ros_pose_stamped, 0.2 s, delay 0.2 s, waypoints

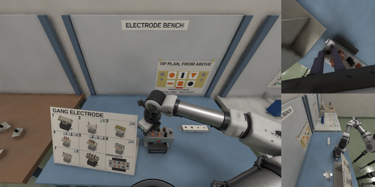R 548 71 147, 6 11 -99, 89 -46 0, 22. Base. Camera 253 23 628, 75 21 -63, 27 -96 0
pose: {position: {x: 0.5482, y: 0.0712, z: 0.1471}, orientation: {x: -0.852, y: -0.520, z: -0.053, w: 0.032}}
gripper: {position: 0.0219}
base: {forward: 0.0000, left: 0.0000, turn_left: 0.000}

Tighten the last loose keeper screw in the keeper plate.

pose: {position: {x: 0.5493, y: 0.0709, z: 0.1472}, orientation: {x: -0.852, y: -0.520, z: -0.053, w: 0.032}}
gripper: {position: 0.0167}
base: {forward: 0.0000, left: -0.0001, turn_left: -0.001}
